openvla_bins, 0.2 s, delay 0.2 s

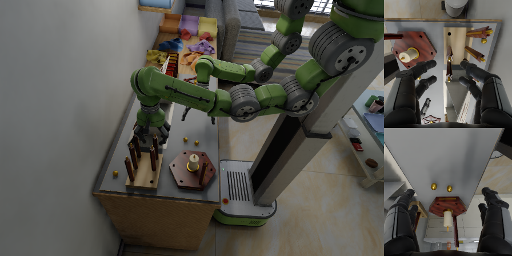R 31 -44 1020, -10 92 38, 99 11 1, 126, tips 19 -74 147, 18 74 147, -18 74 147, -18 -74 147. L -145 36 779, -7 67 74, -99 -11 0, 46, tips 18 31 147, 18 -31 147, -18 -31 146, -18 31 147. Base. Camera 1645, 8 -67 -74

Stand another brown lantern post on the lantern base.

128 128 128 128 128 128 255 128 128 128 128 128 128 128 128 128 128 128 128 127 139 140 128 128 128 93 128 128 128 128 128 128 128 128 128 128 128 128 128 128 128
